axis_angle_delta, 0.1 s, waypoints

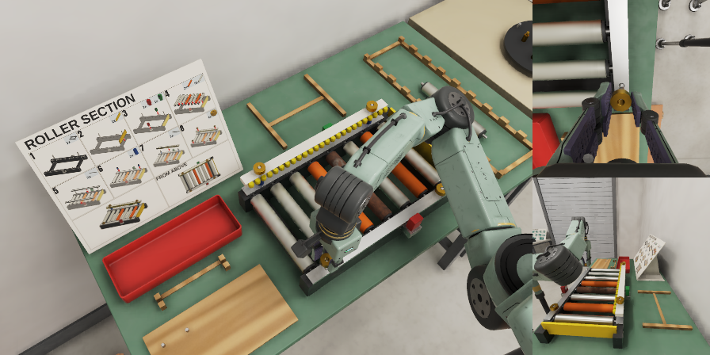R 475 200 972, 0 0 -100, -100 5 0, 26. Base. Camera 236 486 1815, 46 -29 -84, -55 -84 -2

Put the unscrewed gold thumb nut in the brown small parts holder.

position: -0.4 4.5 0.7; rotation: 0.00 0.00 -1.00 38.5; gripper: 1.6
base: 0.0 0.1 0.0
